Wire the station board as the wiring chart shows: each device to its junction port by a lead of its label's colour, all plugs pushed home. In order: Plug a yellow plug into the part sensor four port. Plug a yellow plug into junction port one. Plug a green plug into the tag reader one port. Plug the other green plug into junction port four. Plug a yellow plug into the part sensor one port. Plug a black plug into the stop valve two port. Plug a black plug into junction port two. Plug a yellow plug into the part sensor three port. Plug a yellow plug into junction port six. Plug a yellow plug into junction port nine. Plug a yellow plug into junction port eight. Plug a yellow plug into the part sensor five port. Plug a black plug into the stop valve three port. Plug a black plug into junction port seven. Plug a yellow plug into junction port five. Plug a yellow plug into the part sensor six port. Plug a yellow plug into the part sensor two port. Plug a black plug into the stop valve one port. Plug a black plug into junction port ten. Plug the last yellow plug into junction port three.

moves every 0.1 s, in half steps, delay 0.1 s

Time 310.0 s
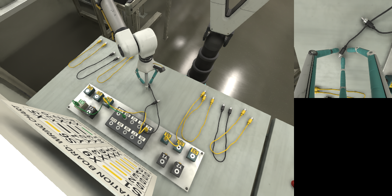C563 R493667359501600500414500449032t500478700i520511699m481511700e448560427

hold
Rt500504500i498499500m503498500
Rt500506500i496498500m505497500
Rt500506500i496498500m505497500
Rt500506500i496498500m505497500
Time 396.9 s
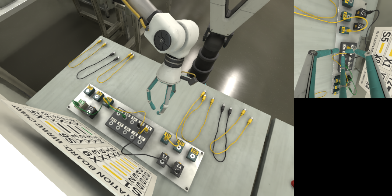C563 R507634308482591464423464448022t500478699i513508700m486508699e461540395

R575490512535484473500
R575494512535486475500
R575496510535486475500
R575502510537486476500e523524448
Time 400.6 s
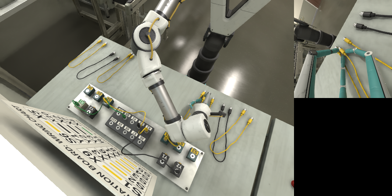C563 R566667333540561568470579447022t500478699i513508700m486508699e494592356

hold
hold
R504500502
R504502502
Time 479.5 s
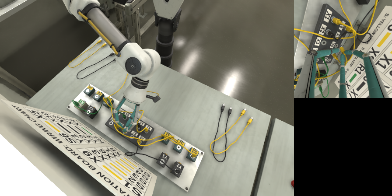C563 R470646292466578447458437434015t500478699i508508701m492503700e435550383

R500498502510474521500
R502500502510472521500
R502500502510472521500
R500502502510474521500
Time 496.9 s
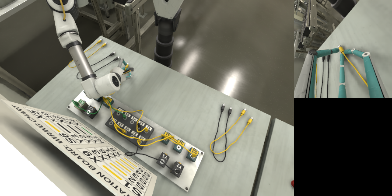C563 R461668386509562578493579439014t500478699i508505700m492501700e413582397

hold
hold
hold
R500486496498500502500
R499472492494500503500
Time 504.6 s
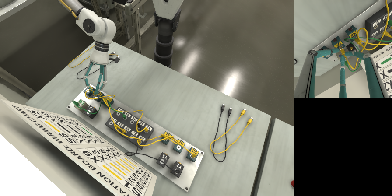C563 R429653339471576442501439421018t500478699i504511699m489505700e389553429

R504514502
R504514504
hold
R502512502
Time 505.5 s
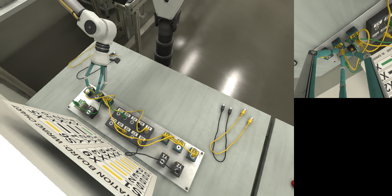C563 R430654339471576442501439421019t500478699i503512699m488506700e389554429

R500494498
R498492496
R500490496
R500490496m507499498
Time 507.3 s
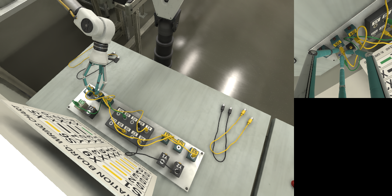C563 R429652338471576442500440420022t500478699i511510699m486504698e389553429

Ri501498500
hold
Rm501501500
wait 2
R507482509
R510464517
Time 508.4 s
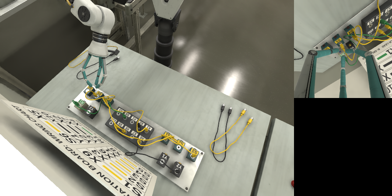C563 R431643344472579445498442418022t500478699i513508699m487508699e388549433

R508460543531520475500
R506466545533520473500
R505470549535520473500e493488529
R503476551535520473500e491494529
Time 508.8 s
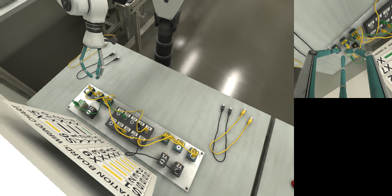C563 R432637353479590463481459411022t500478699i513508699m487508699e388544439

R501484550535520473500
R499492550533520473500
R499498552533520473500
R497502550533520473500
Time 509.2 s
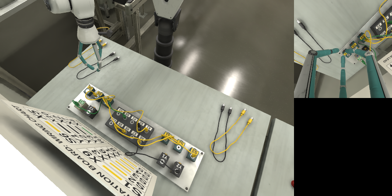C563 R433635363491598483466481408022t500478699i513508699m487508699e386544442

R499508550535520473500
R497514546535520473500
R500518544535520473500
R500522544533520473500
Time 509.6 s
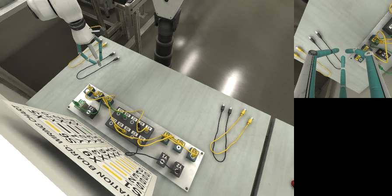C563 R433637373506600504454506411022t500478699i513508699m487508699e385548445

R502526544533520475500e493530507
R501530546533520475500e493530505
R504532545533520475500
R506534543535520473500
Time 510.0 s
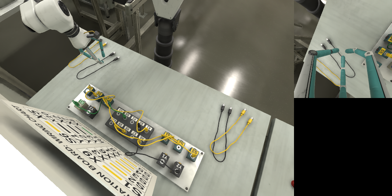C563 R433641381522595521447530421022t500478699i513508699m487508699e384553446

R508540543535520473500
R506540539535520473500
R506542537533520475500
R509542535533520475500
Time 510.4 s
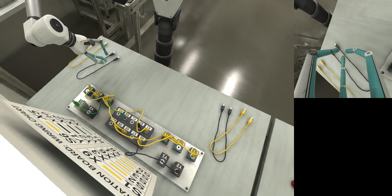C563 R435647389540584536445553436022t500478699i513508699m487508699e383560445

R511546533533522475500
R513548531533520475500
R513546527528518477500e503546490
R514540524522514482500
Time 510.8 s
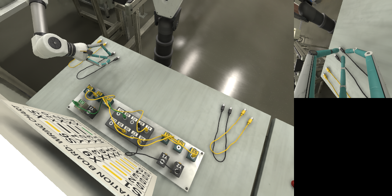C563 R438654395556569545448572455022t500478699i513508699m487508699e383568444

R512532519513508489500
R512526517
R511518513
R509512509
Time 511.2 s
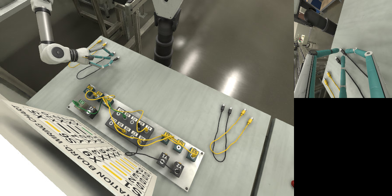C563 R440660399563562548451579463022t500478699i513508699m487508699e383574443

hold
hold
hold
hold
R509508513
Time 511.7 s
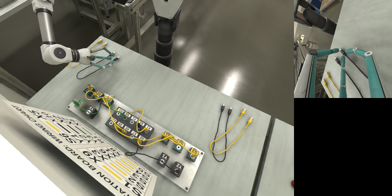C563 R440661399563562548451579463022t500478699i513508699m487508699e383574443

R512520525
R513526529
R508524523
R505518513
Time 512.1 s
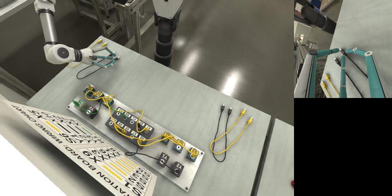C563 R442664403563562548451579463022t500478699i513508699m487508699e383576445

R502516504
R500510502
R500506500
hold
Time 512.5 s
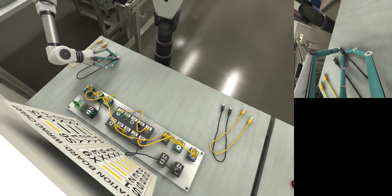C563 R441667404563562548451579463022t500478699i513507699m487507699e383577445

R502500500500500500500m499501501
Ri500502501
Ri501504501m499503501
Rm499503501
Ri501506501m499504501
Ri495502501m505501501
hold
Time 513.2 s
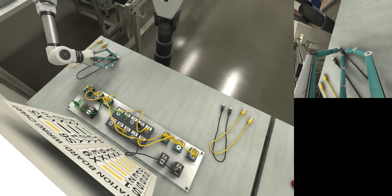C563 R441667403563561548451579463021t500478699i513507699m487507699e383577445

Ri495502501
Ri495500500m505500500
Ri494500500m506499500
Ri494498499m507498499
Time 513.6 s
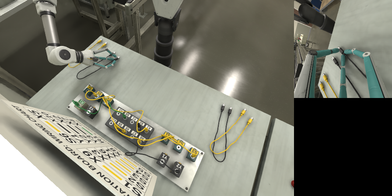C563 R441667403563561548451579463016t500478699i509506700m491506701e383577445

Ri494498498m507498497
Rm505499498
hold
Ri495500498m505500498
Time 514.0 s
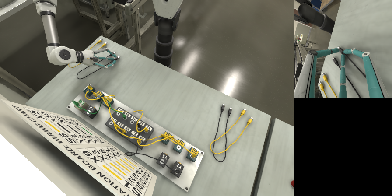C563 R441668403563561548451579463015t500478699i509504700m491504700e383577445

hold
Ri495501498m505501498
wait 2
Ri495497499m505497499
Rm504497500
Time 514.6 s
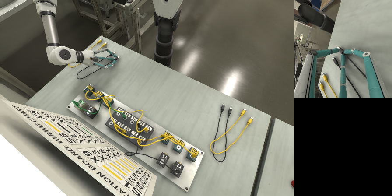C563 R441668404563561548451579463015t500478699i509505700m491505700e383577445

Ri496497500
Ri494498499m506498499
Ri492499498m509499497
Ri491500497m510500497
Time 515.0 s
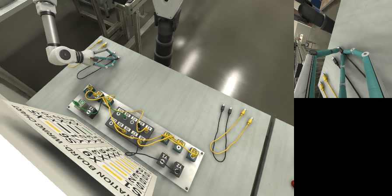C563 R441668403563561548451579463014t500478699i509503701m491503701e383577445

hold
hold
Ri496499498m503500498
Ri494499498m504500498
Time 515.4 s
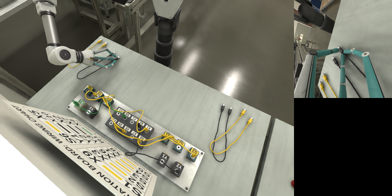C563 R441668403563561548451579463014t500478699i509504701m492504701e383577445

Ri492499497m506500497
Ri490498497m509499497
Ri490499497
Rm509500498
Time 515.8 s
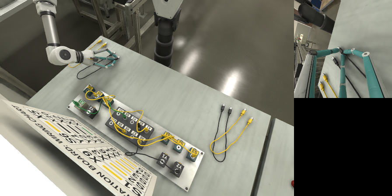C563 R441668403563561548451579463014t500478699i508504700m491504700e383577445

R502490498
R501474494
R500450484493498505500e495470506
R498428476482494514500e492448515
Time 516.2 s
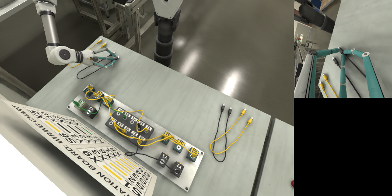C563 R441666403563561548451579463014t500478699i508505700m491505700e383577445

R499414468473490523500
R500406462469490529500
R498408456469490529500
R497410449467490529500
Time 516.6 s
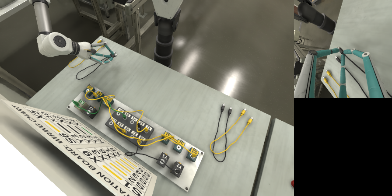C563 R440655398554573542445568452014t500478699i508505700m491505700e382567448

R496418443467490529500e504440502
R497424435467490529500
R495430431469490529500
R495436427469490529500
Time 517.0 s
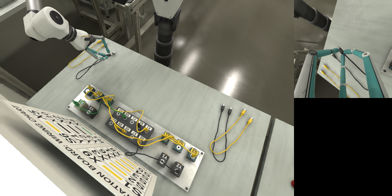C563 R438641387538588528438547437014t500478699i508505700m491505700e382557449

R496440423467490529500
R496442423467490531500
R494446423467490531500e516452480
R492448423467490531500
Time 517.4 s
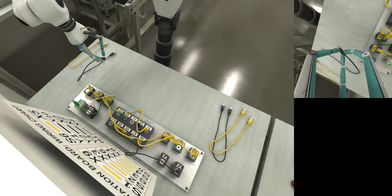C563 R435632374521597512436523427014t500478699i508505700m491505700e385549445

R492452423467490529500
R492450421467490529500
R492454419467490529500
R493458415467490531500
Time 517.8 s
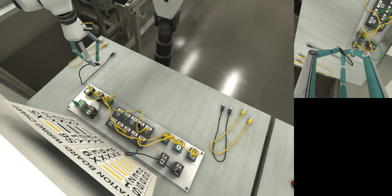C563 R432624359503600494439497421014t500478699i508505700m491505700e388541440

R493464413465490531500e521466474
R491472413465490531500
R491486415467490529500
R493504415467490529500
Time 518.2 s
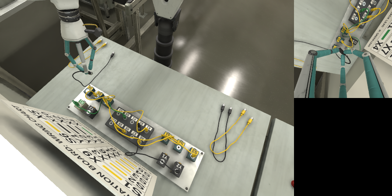C563 R429618343487596474446472421014t500478699i508505700m491505700e392535435

R496526417467490529500
R500546424465490531500
R501566430469492527500
R500584438478494518500e520532442
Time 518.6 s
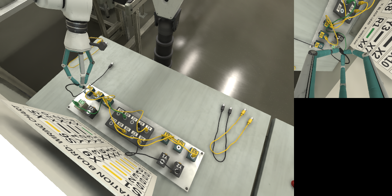C563 R427620327474586456457449425014t500478699i508505700m491505700e395535428

R499590448e518542445
R496586461496498504500
R496568476
R499550488
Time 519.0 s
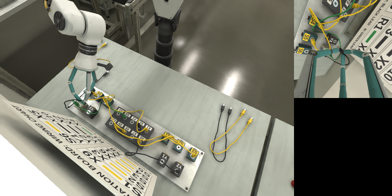C563 R426635317468579448464439430014t500478699i508505700m491505700e399540418

R499532494
R502518498
R502508498
hold
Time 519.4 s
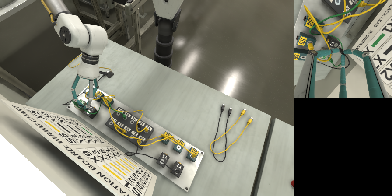C563 R425642315469579447464439430014t500478699i508505700m491505700e399545415

hold
hold
hold
hold
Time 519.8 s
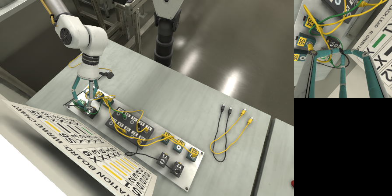C563 R425643314469579447464439430014t500478699i508505700m491505700e399545415

hold
hold
hold
R504500504496502504500
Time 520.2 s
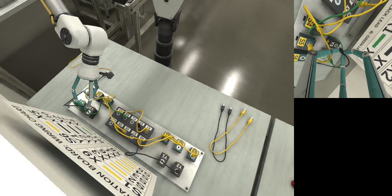C563 R425643314469579447464439430014t500478699i508505700m491505700e399545415

R501506506489504507500
R501510508487504507500
R501510506
R502508504
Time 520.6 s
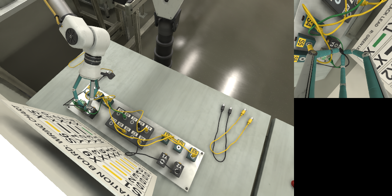C563 R425643315466576444464435433014t500478699i508505700m491505700e399546415

R502508502
R502508500
R502506500500500502500
R502504500
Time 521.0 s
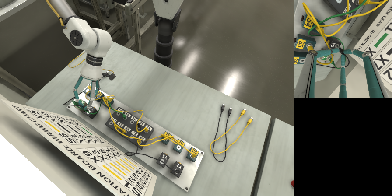C563 R425645315465575443465434434014t500478699i508505700m491505700e399547414

hold
R504500500
R502500500
R502502500
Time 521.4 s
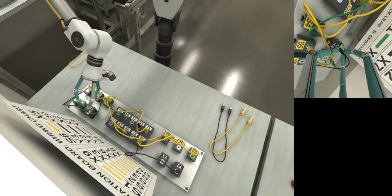C563 R425646315465574443465433434014t500478699i508505700m491505700e399547414

R502502500
R502502502
R502502502
R502502502
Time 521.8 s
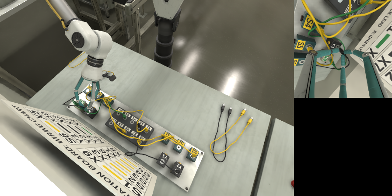C563 R425646315465574443465433434015t500478699i507505700m491505700e399548414

hold
hold
hold
hold
